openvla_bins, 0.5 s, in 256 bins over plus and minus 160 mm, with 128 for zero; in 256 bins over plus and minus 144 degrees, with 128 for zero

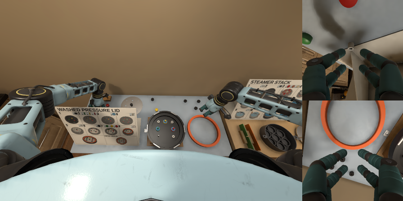R 339 70 619, 0 49 87, -92 33 -19, 20, tips 19 -18 131, 19 18 131, -19 18 131, -19 -18 131. L -388 84 725, -28 82 50, 86 45 -25, 26, tips 19 22 131, 19 -21 131, -19 -21 131, -19 21 131. Base. Head 0 60. Camera 729, 0 -49 -87

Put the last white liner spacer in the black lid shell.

128 128 128 128 128 128 45 128 128 128 128 128 128 128 128 128 128 128 128 123 130 126 127 126 126 61 128 128 128 128 128 128 128 128 128 128 128 128 128 128 128 128 128
